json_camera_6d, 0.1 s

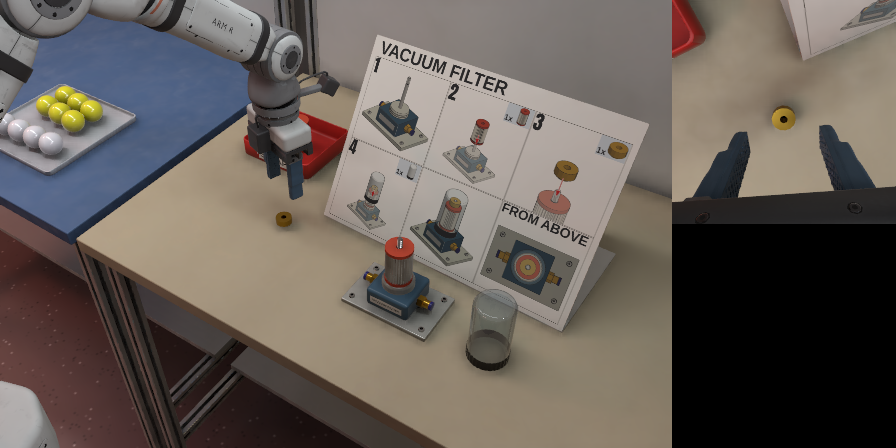R -81 -69 1144, 4 75 67, 57 53 -63, 56. Base. Camera 799, -3 -74 -67
{"arm": {"position": [-0.081, -0.069, 1.144], "rotation": [0.822, -0.401, 0.405, 0.568, 0.532, -0.627], "gripper": 0.056}, "base": [0.000, 0.000, 0.000]}

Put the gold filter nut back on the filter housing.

{"arm": {"position": [-0.080, -0.052, 1.160], "rotation": [0.822, -0.402, 0.403, 0.568, 0.535, -0.625], "gripper": 0.056}, "base": [0.000, 0.000, 0.000]}
